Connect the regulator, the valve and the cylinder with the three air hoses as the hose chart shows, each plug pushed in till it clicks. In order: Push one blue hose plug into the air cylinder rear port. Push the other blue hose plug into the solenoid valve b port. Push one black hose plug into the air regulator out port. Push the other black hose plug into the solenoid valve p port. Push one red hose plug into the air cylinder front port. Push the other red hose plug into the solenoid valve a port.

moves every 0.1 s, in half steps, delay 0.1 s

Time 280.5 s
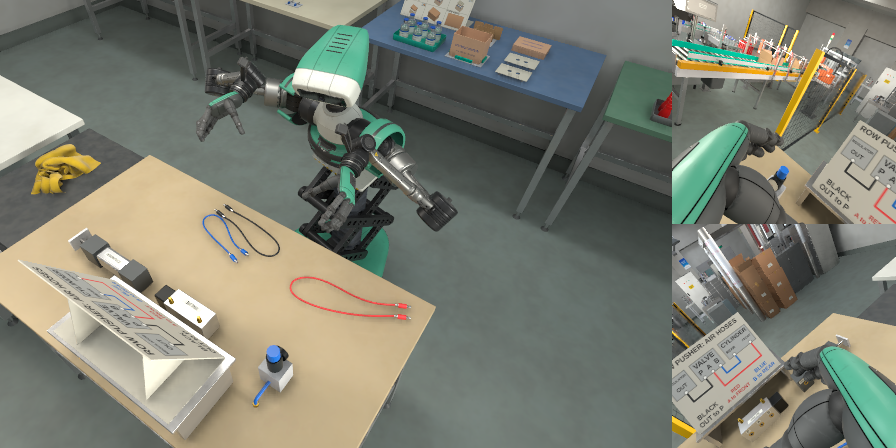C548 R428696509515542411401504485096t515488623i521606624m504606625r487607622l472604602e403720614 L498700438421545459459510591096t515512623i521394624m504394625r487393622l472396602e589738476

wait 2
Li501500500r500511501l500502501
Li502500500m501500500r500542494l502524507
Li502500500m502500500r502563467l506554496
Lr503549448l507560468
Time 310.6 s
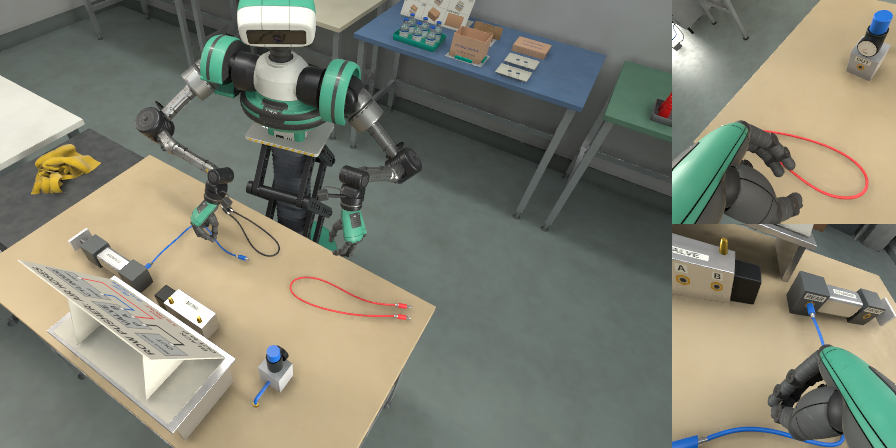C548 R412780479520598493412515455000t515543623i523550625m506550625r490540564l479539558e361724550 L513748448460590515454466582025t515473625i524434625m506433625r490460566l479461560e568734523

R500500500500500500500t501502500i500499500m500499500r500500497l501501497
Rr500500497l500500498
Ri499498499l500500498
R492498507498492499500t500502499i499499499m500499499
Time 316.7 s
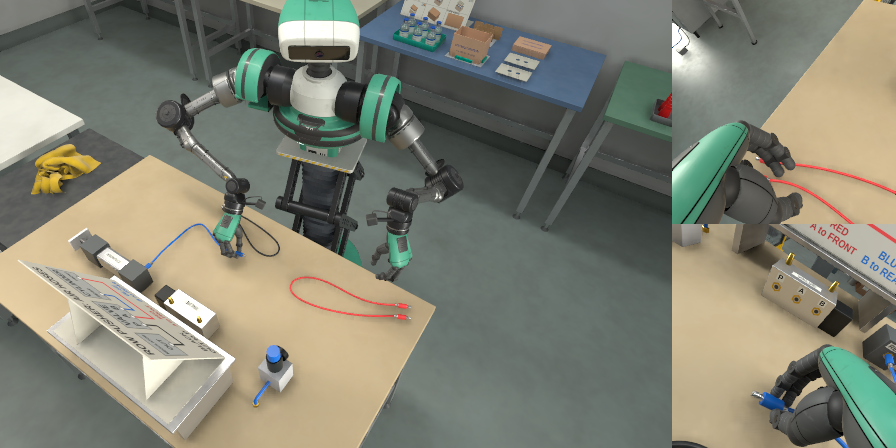C548 R432785470516598491444501417008t514536624i524560626m507559625r490541559l479540554e378718553 L543748428460590515454466582025t515473625i524434625m506433625r490460566l479461560e598734502

R486478478512558492500t503523491i498488496m499491496l500500498
R484482477512562492500t503524490i498487495r500501498l500501498
R481484478512562492500m499490496e524514452
R481486478510562492500r499501499e525512454
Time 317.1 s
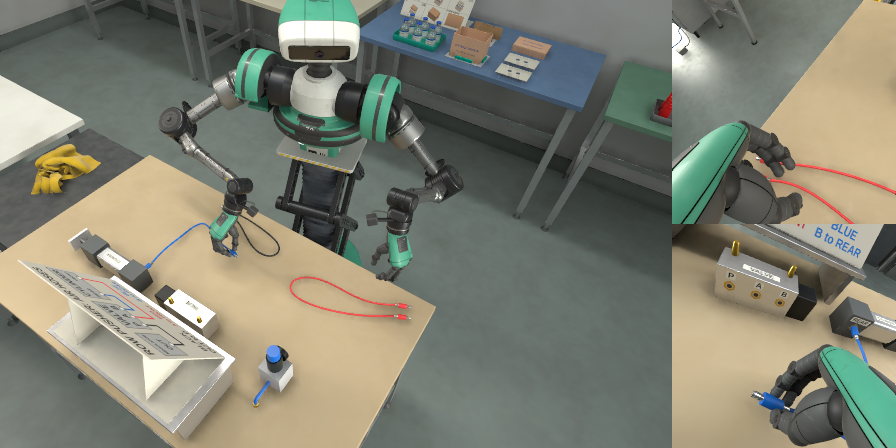C548 R429781466518598493415512449007t514537624i524559626m506559625r490542557l478541551e383722543 L543748428460590515454466582025t515473625i524434625m506433625r490460566l479461560e598734502

R483490479509562491500e527516460
R482496481509562491500e527516464
R482500481507560490500e526516468
R482504481505560489500t504521492i497489496m500490496r500501499e525516474
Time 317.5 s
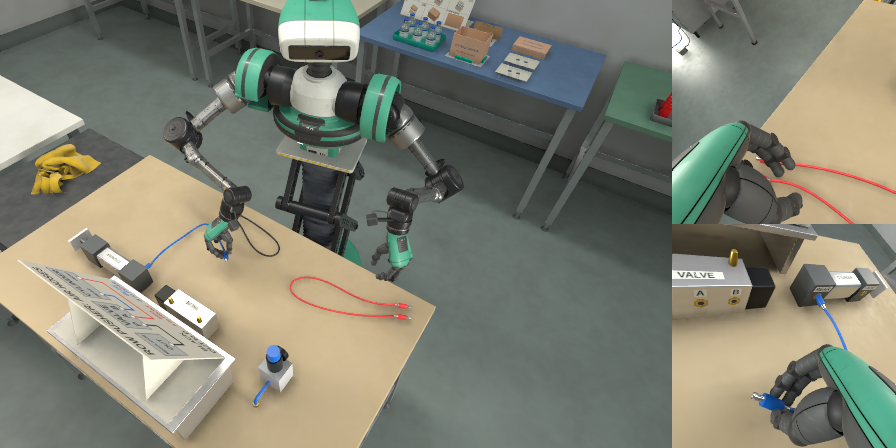C548 R425779461522597490402521494007t513537624i525559626m506560625r490542556l478541551e389725536 L543748428460590515454466582025t515473625i524434625m506433625r490460566l479461560e598734502

R482508481503562488500t504519493i497490497m500492496e525516478
R482510481501562487500t504521492i497489496m499490495
R483512484501558487500t504523491i498487496m499489495
R485510485501554487500i498487495
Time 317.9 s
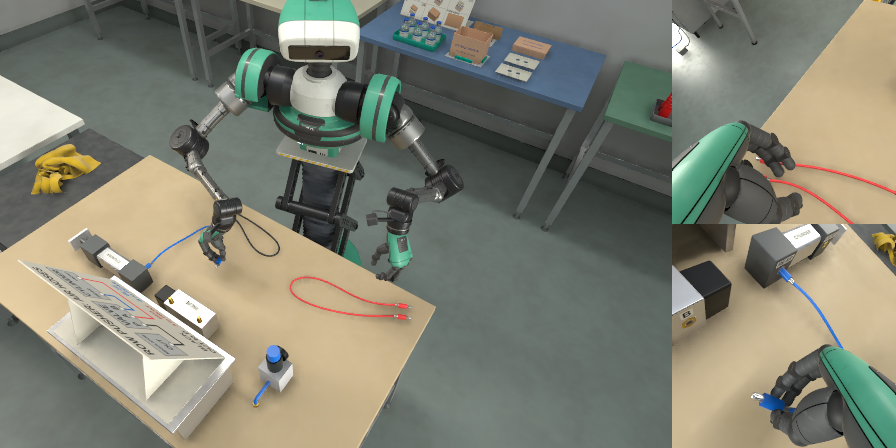C548 R421781457525595481413530539007t513537624i523560626m506559625r490543556l478541551e395729531 L543748428460590515454466582025t515473625i524434625m506433625r490460566l479461560e598734502

R488508488500544489500t504520492i498489496m500491496
R491506491501532494500t504518494i498490497m499492497
R495502496501516498500t503517494i498491497
hold
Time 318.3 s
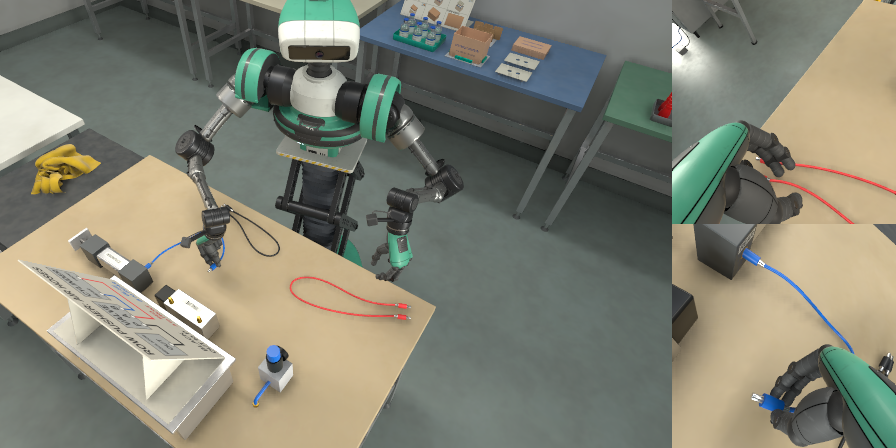C548 R419783454524594475430535563008t513537624i524559626m506560625r490543556l478541551e398731530 L543748428460590515454466582025t515473625i524434625m506433625r490460566l479461560e598734503

hold
hold
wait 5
R496500505500502500500 B500502501
R490500508 B501504503
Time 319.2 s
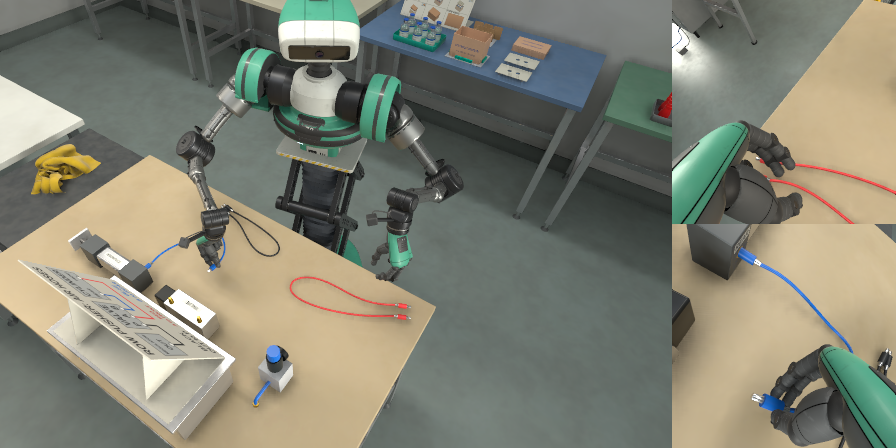C548 R419783454524594475430535563008t513537624i524559626m506560625r490543556l478541551e398731530 L543748428460590515454466582025t515473625i524434625m506433625r490460566l479461560e598734503

R486498511500502500500 B501505505
R481498513500504500500 B501506507
R475500517 B501508508
R471500520500504500500e478492521 B502509509
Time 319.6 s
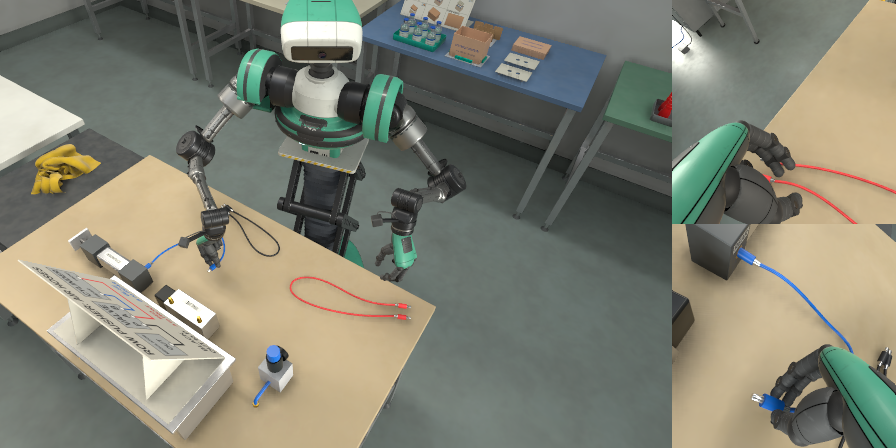C548 R419782454524594474431535563008t513537624i524559626m506560625r490543556l478541551e398731530 L547748428459590514452466581025t515473625i524434625m506433625r490460566l479461560e602734503

R468500523500504500500 B502510510
R464500526501504498500 B502511512
R461500528501506498500 B502513513
R457498531500506500500 B502514514
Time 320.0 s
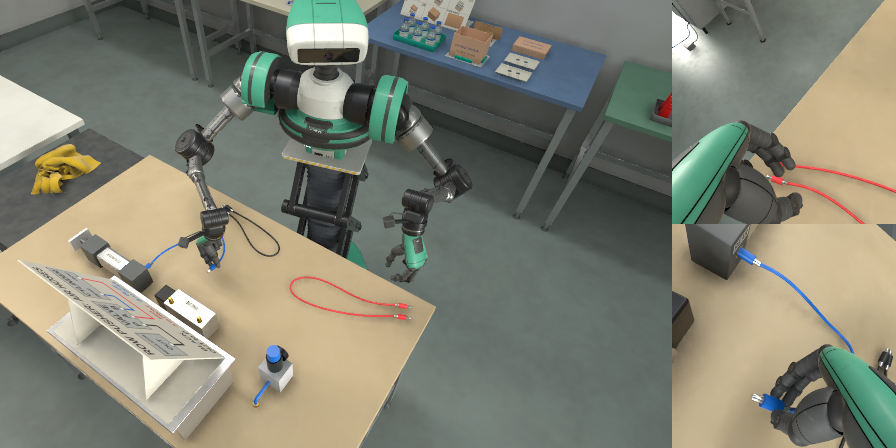C548 R419783454525593474431536563008t513537624i524559626m506560625r490543556l478541551e398729530 L556748427459590513450466579025t515473625i524434625m506433625r490460566l479461560e608734504

R457498533502506501500 B502515514
R454498534500506500500t504519493i498490496 B502515515
R451500535500506500500t504518494 B503516516
R450500537500506500500t504519493 B503516516
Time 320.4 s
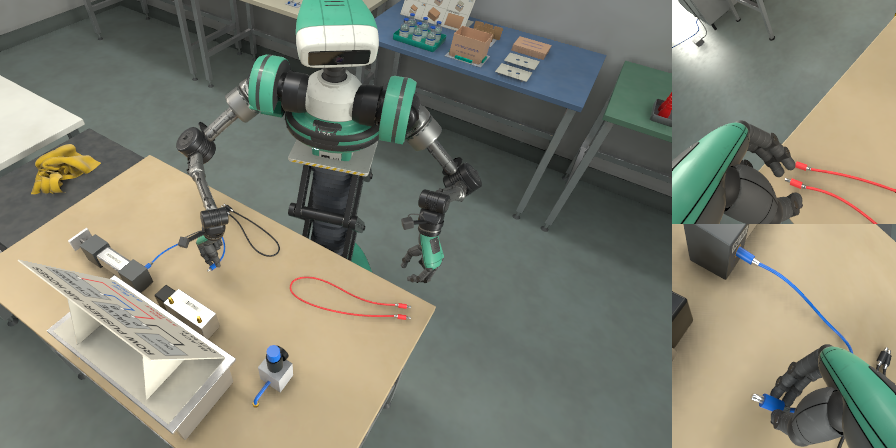C548 R419782454524593474431536563008t513537624i523559626m506560626r490543556l478541551e399727531 L568748427458590511446466577025t515473625i524434625m506433625r490460566l479461560e616734506

R451500535502508501500t504518494 B503516516
R451500535502508501500 B502516516
R451500535500506500500 B502516516
R451498535500506500500e474470539 B503515516
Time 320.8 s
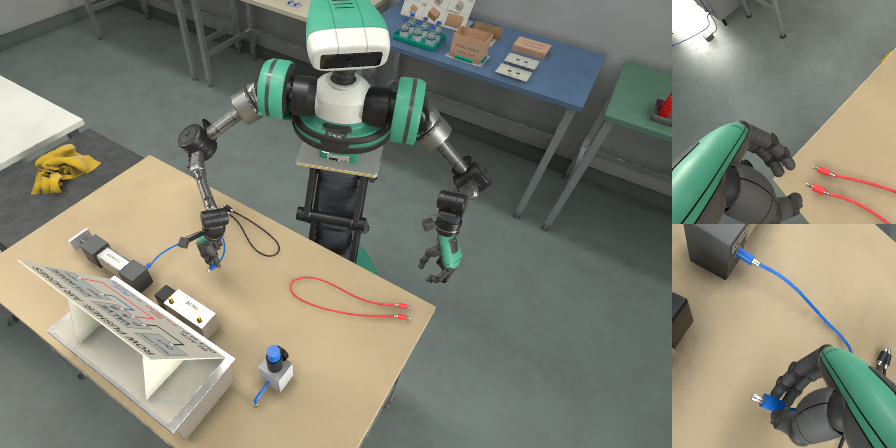C548 R419783454524594474431535563008t513537624i523559626m506560625r490543556l478541551e401723531 L580748427458590509442466574025t515473625i524434625m506433625r490460566l479461560e625734509

R453498536500506500500 B503515515
R454500530500506500500t504519493 B502515514
R458500529501506498500t504518494 B502514514
R461498528500506500500 B502512513
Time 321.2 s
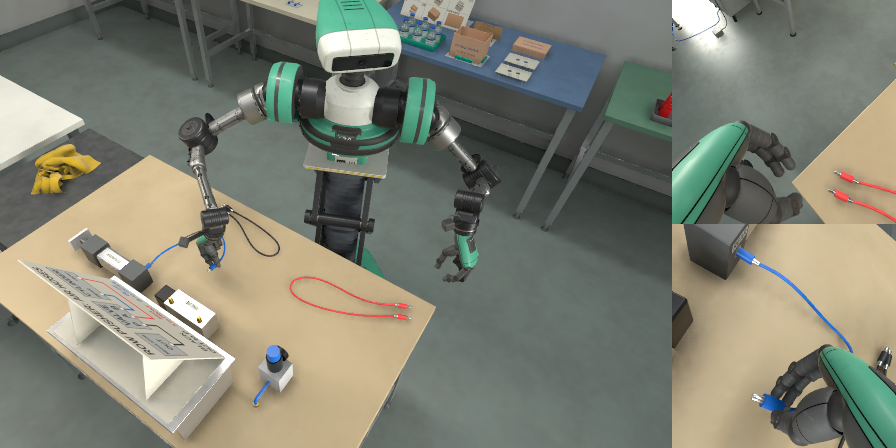C548 R419783454524594474431535563008t513537624i523559626m506560625r490543556l478541551e403717531 L592748428458590507439466572025t515473625i524434625m506433625r490460566l479461560e633734512

R464500527500504500500 B502511511
R468500523500504500500 B502510510
R474500519 B502509509
R477498516500504500500 B501508508
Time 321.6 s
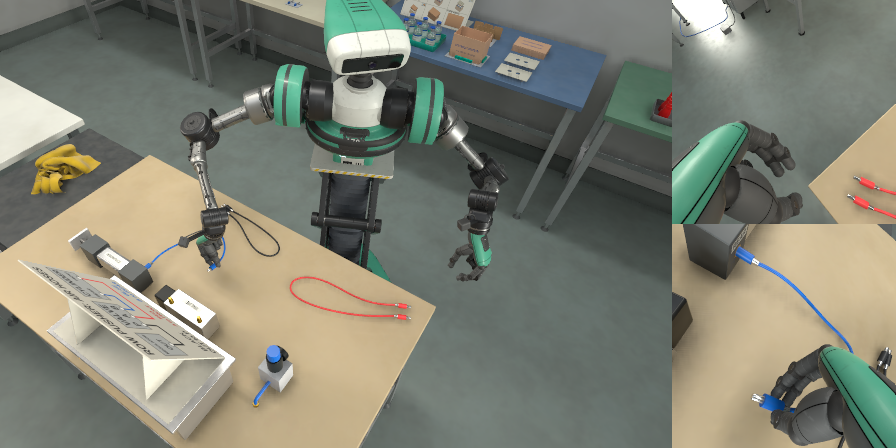C548 R419783454524593474431536563008t513537625i523559626m506560625r490543556l478541551e405713531 L600748429457590505437466569025t515473625i524434625m506433625r490460566l479461560e638734514

R481498513 B501506506
R486498511 B501504504
R490500507 B500503503
R495502502
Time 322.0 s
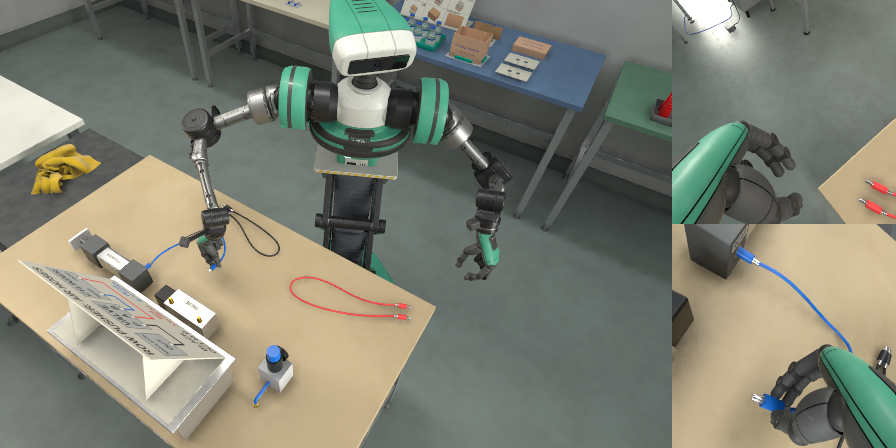C548 R419782454524593474431536563008t513537625i523559626m506560626r490543556l478541551e406710531 L605748429457590505436466568025t515473625i524434625m506433625r490460566l479461560e640734515

hold
hold
hold
hold
hold
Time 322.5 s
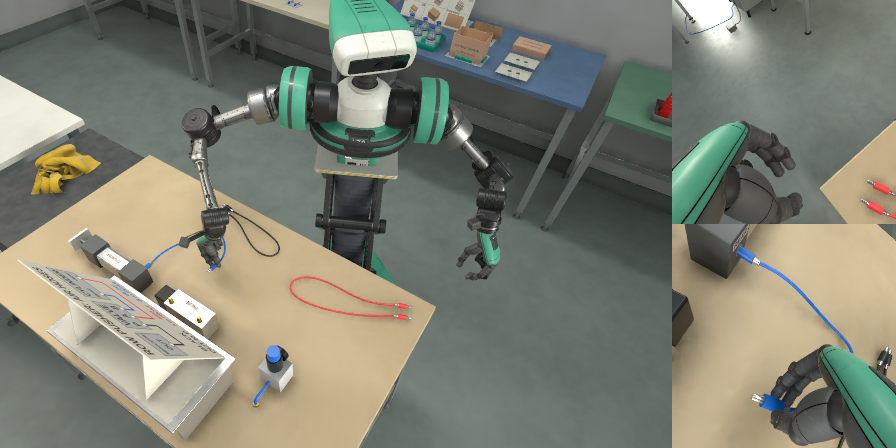C548 R419783454524593474431536563008t513537625i523559626m506560626r490543556l478541551e406710531 L605748430457590505435466568025t515473625i524434625m506433625r490460566l479461560e641734515

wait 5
R499500497
R490504484503500497500
R481508469506500496500
R475512458507500494500
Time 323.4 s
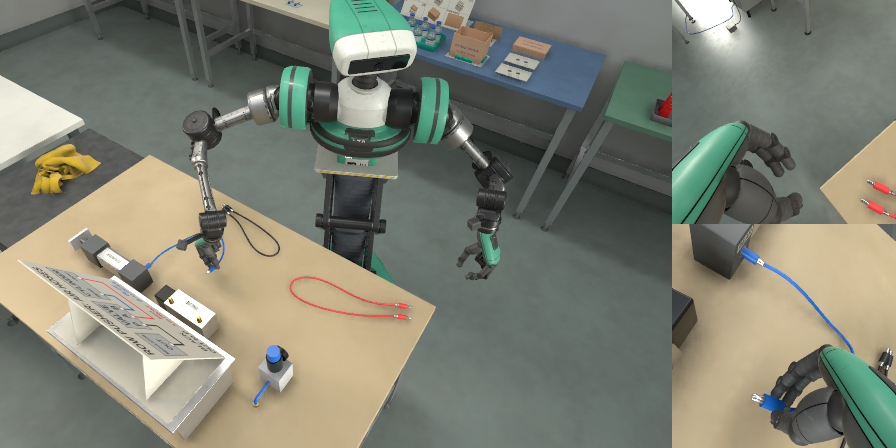C548 R417783451526594476431535564008t513537625i523559626m506560626r490543556l478541551e408713527 L605748430457590505435466568025t515473625i524434625m506433625r490460566l479461560e641734515

R473514453508500493500t504519493
R471514452507500494500
R472512455506500496500t504521492i499489496m500490495
R476506461t505523491i498488496m500489495
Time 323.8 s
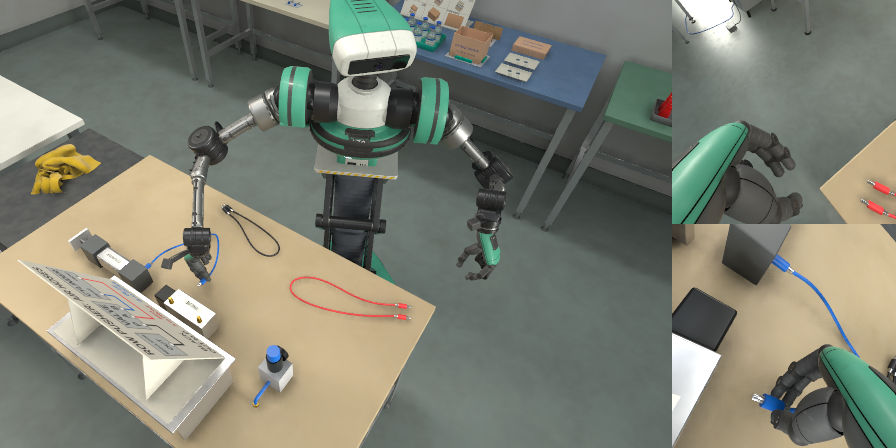C548 R411787441531593482433535566007t513537624i524559626m506560625r490543556l478541551e414719517 L605748430457590505435466568025t515473625i524434625m506433625r490460566l479461560e641734515

R480502467502498501500t505524490i498487495
R482500472
R484500477
R488498483t504521492i497489496m499490496
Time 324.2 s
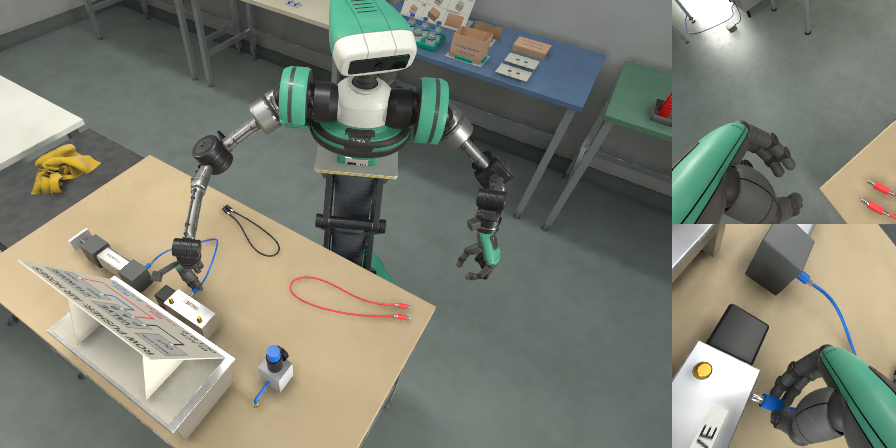C548 R408787434531593483432534565007t513537624i525559626m507560625r490543556l478541551e418720510 L605748430457590505435466568025t515473625i524434625m506433625r490460566l479461560e641734515

R492498488t504517494i498491497m499492497
R494498489
R494500493m499492496
R494498493
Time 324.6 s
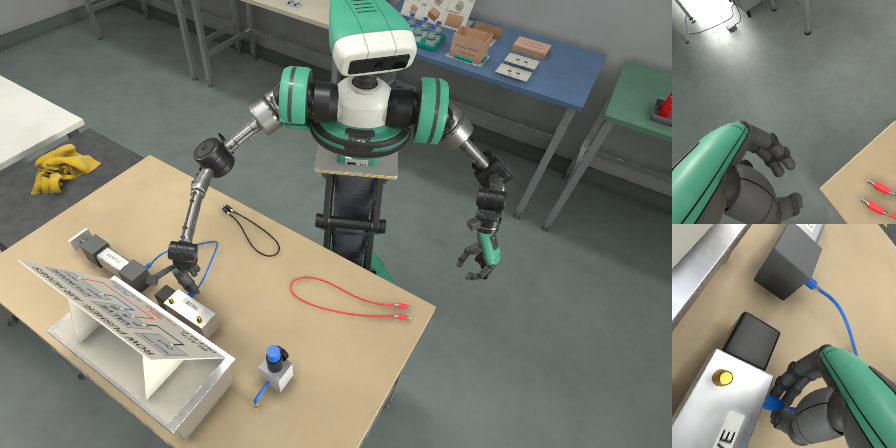C548 R406787432531594483432534565007t513537624i525559626m507560626r490543556l478541551e419720507 L605748430457590505435466568025t515473625i524434625m506433625r490460566l479461560e641734515

R496498494t504519494i498490497m499491496
Rt505521492i497489496m499490495
Rt505523491i497488495m499488495
Rt506524490i497487495
Rt506524490
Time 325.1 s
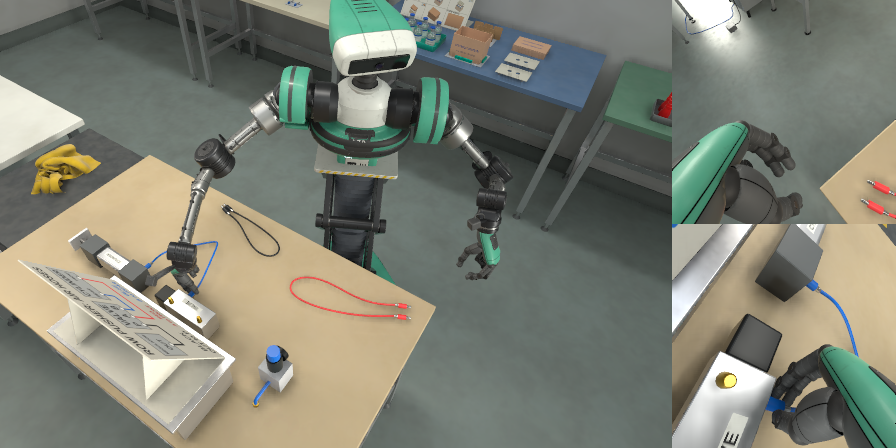C548 R406787432531594483432534565007t511537624i523559626m506560625r490543556l478541551e419720506 L605748430457590505435466568025t515473625i524434625m506433625r490460566l479461560e641734515

R497498497
R498500490
R500500485
R498500484
R498500484
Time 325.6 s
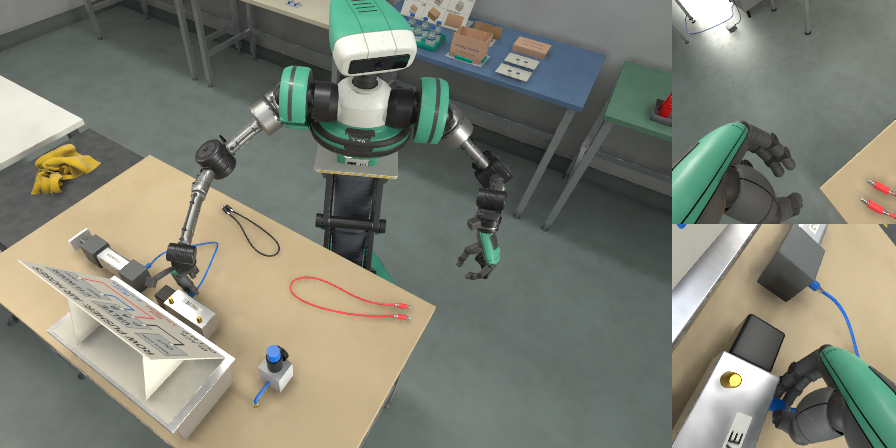C548 R406787430531594484433534566007t511538624i523560626m506560626r490543556l478541551e421720504 L605748430457590505435466568025t515473625i524434625m506433625r490460566l479461560e641734515

R497500481
R497498481
R496498480
R496496479
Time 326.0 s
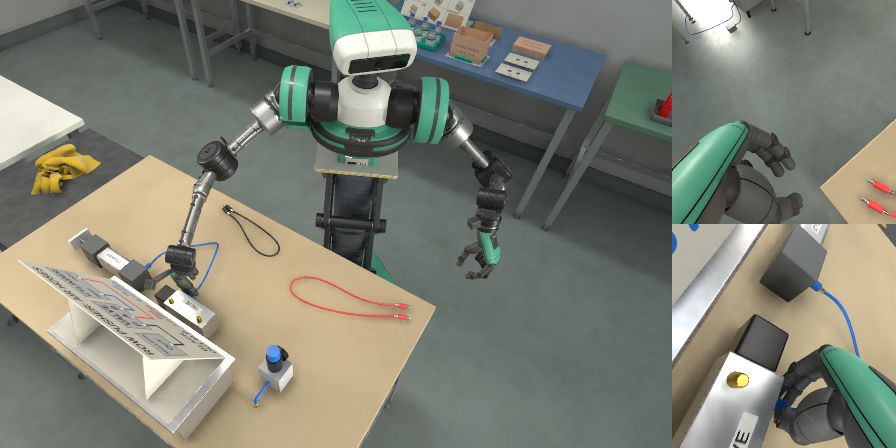C548 R406787430531594484433533566006t510539624i523560626m505561626r490543556l478541551e422720503 L605748430457590504435466568025t515473625i524434625m506433625r490460566l479461560e641734515

R496496479496500500500
R494494480
R496494479
R499494478
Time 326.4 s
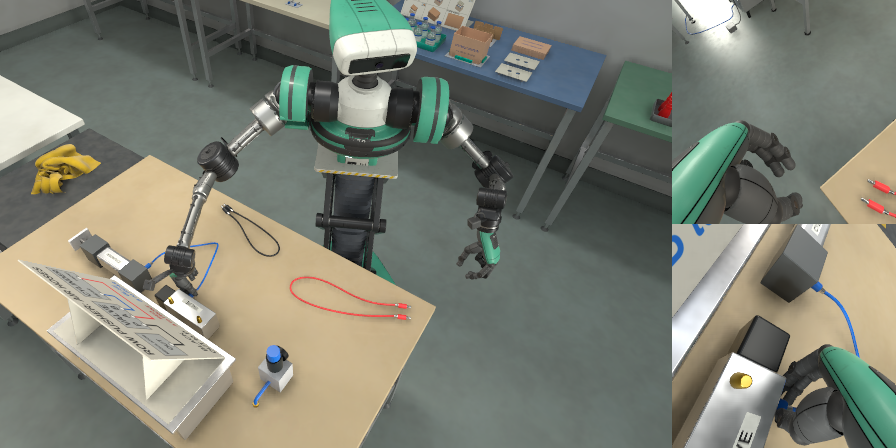C548 R405787428531594483433534566006t510540623i523561626m505562626r490543556l478541551e423720502 L605748430457590504435466568025t515473625i524434625m506433625r490460566l479461560e641734515

hold
R497494481
R495496482
R494498484
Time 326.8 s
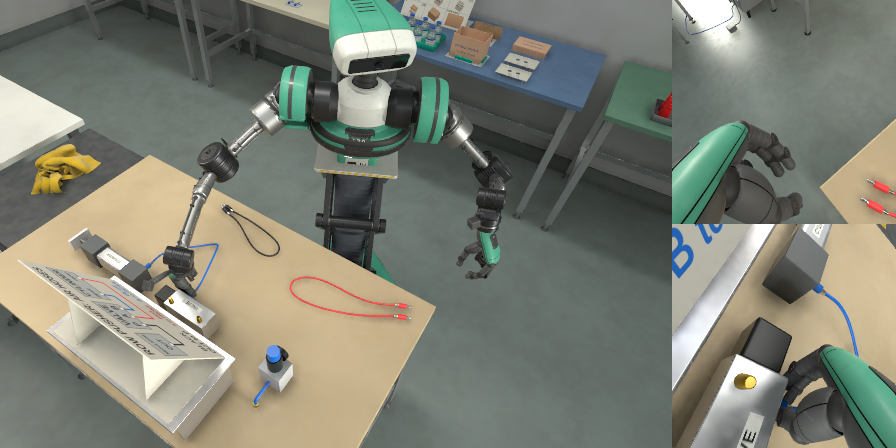C548 R405787428531594484433534566006t510541623i524562627m505563627r490543556l478541551e423720501 L605748430457590504435466568025t515473625i524434625m506433625r490460566l479461560e641734515

hold
hold
R496500489 L475510493495512496500
R498500495 L449522490490526489500
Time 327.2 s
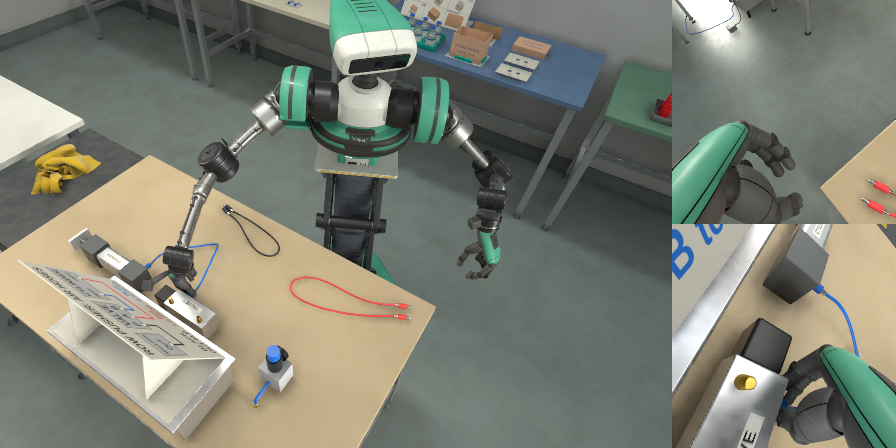C548 R405787428531594484433534566006t510541623i524562627m505563626r490543556l478541551e423720502 L603748430459591505437468571025t515473625i524434625m506433625r490460566l479461560e640734515

R498500499 L424532488482538481500
R499500502t505516494i498488496m500489495 L406540489477548479500
R499500502t501506498i499496499m500496499 L397544491475554478500
R499496502t499500500i500501500m500501500 L392546491472554479500
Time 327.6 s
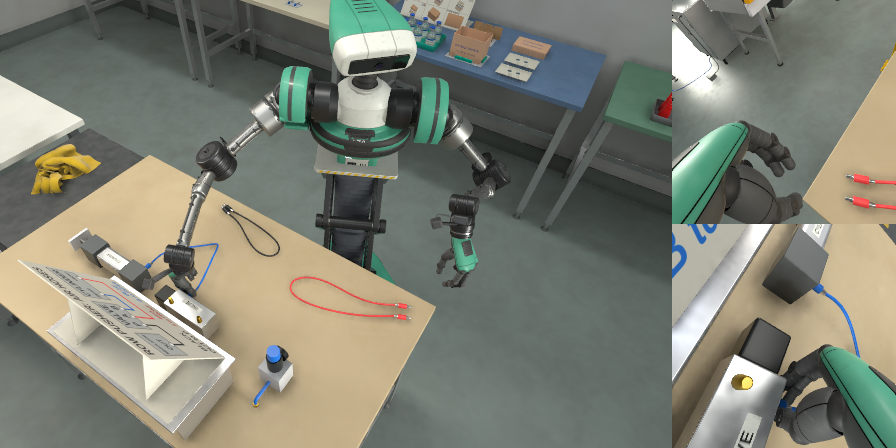C548 R405787429531593483433534565007t510539624i524561626m505562626r490543556l478541551e421720504 L585757427475597502462488592025t515473625i524434625m506433625r490460566l479461560e638736513

R498478505t500500499i500502500m500502500 L392546491468556483500
R499456513i500500499m500500499 L393548494466556487500
R507438529t501496500i500501500m500502500r500499502l500499502 L395548494465556491500
R518430543500496500500t502489501i500505499m500506499r500499504l500499503e459472552 L397548495464556493500
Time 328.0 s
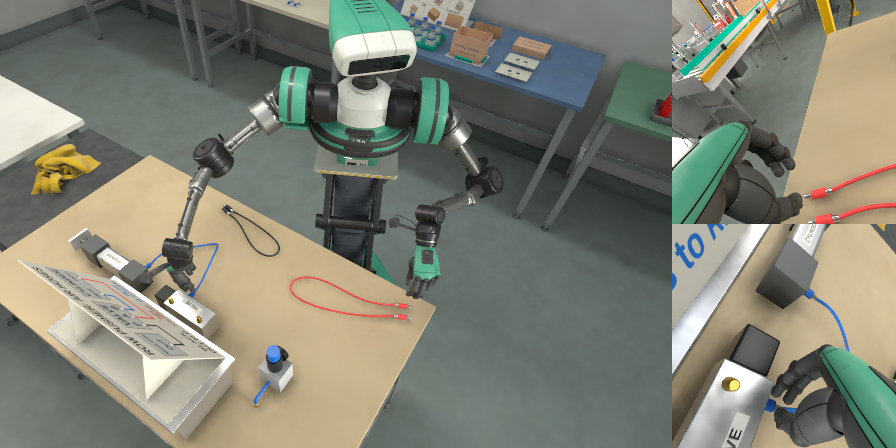C548 R405778432531593482433535565009t511539623i524562626m505563626r490542556l478541551e417718508 L562768424485598487503514599025t515473625i524434625m506433625r490460566l479461560e633741512

R536432542495476502500t503489501m501505499r500498507 L399546496465554495500
R552438535490454502500t503492501m501502500l501499506 L406544495468550499500
R560448523488442503500i500501500m501499500r500500502 L427536496473542501500
R560456512485436504500r500500502 L449526497480530500500
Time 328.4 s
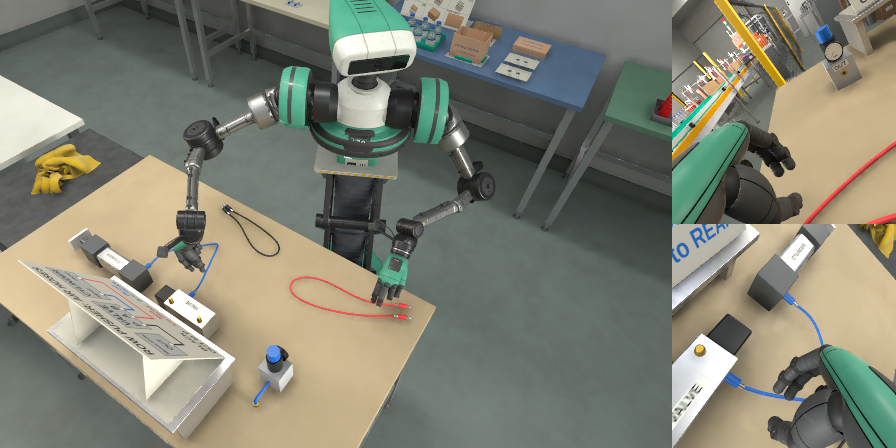C548 R415765440532593485416536541024t514528624i524567625m506568626r490541563l479540558e408711521 L542777422481594471539534585025t515473625i524434625m506433625r490460566l479461560e628744511

R561460506483434503500t501499500r500500502 L475512497488516501500
R561462506484434502500l500500501 L492504499
R558464507485434500500r500500502
R557462506484436497500 L500500500500500500500
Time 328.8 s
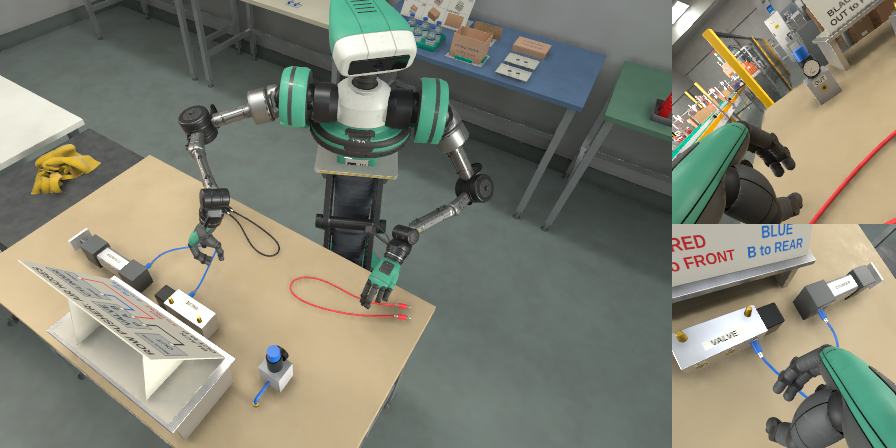C548 R428756441536593490407536491025t515527624i524567625m506567625r490540565l478540559e405704529 L539778421479592467545539581025t515473625i524434625m506433625r490460566l479461560e627745510

R557462504483438494500
R553466504485442495500
R542472504487454494500
R530480502491466496500
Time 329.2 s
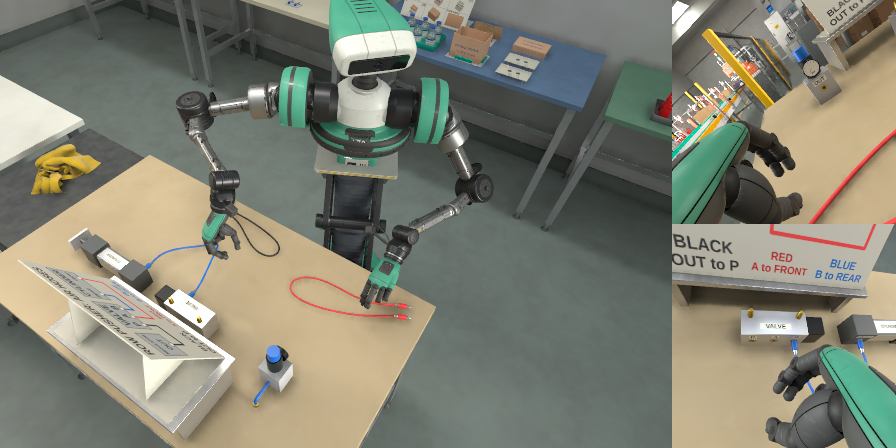C548 R439749443542591497421535450025t515527624i524567625m506567625r490540566l478540559e403696535 L539778421479592467545539581025t515473625i524434625m506433625r490460566l479461560e627745510

R515490500495482498500
hold
hold
hold
hold
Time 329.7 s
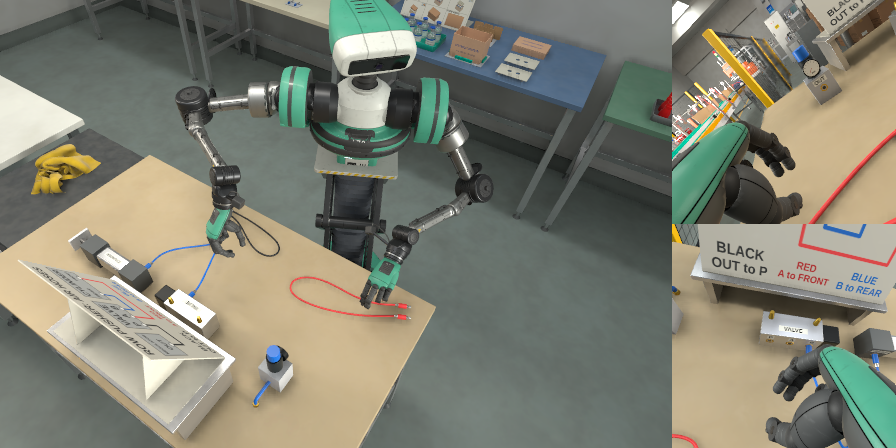C548 R441748443543590498425534443025t515527624i524567625m506567625r490540566l478540559e402695536 L539778421479592468545539581025t515473625i524434625m506433625r490460566l479461560e627745510

hold
B498498497
B494494492
B489489487
R496498505500500500500 B485484482
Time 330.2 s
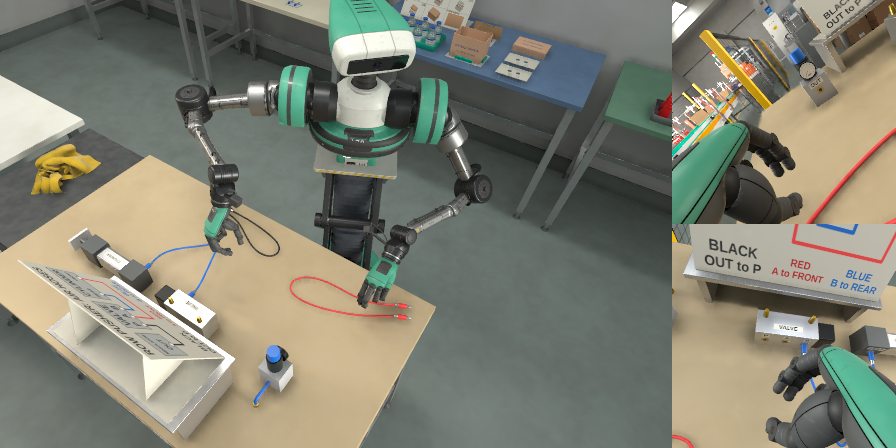C548 R437748447543590497424534445025t515527624i524567625m506567625r490540566l478540559e400695542 L534779423478592468546538580025t515473625i524434625m506433625r490460566l479461560e624745511

B482480477
B478477473
B474474469
B471471465
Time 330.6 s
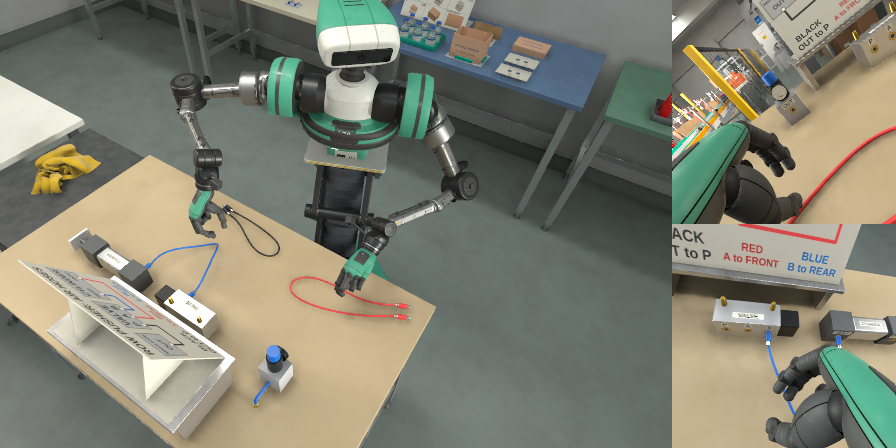C548 R420748466542590494420534451025t515527624i524567625m506567625r490540566l478540559e391695563 L515779434476592470553538576025t515473625i524434625m506433625r490460566l479461560e612745514

B469469462
B467467461
B466465459
B466465458
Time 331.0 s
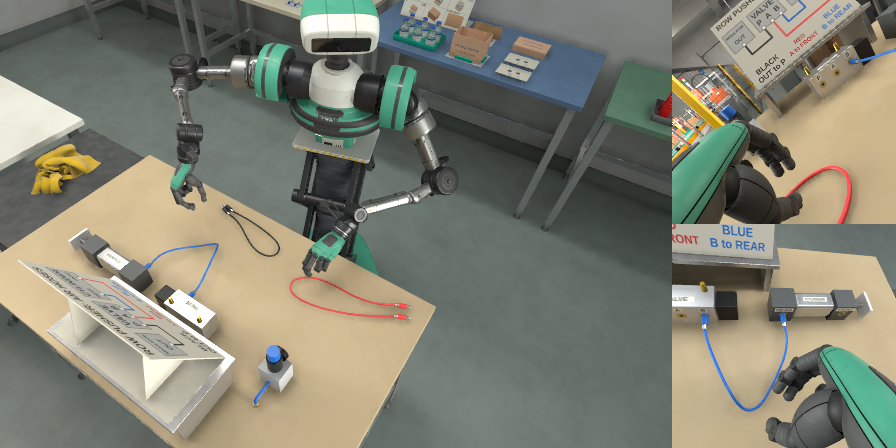C548 R399748496541590489415534461025t515527624i524567625m506567625r490540566l478540559e382695595 L489779453472592473562539569025t515473625i524434625m506433625r490460566l479461560e595745520

B466466458
B466466459
B467467461
B469469463
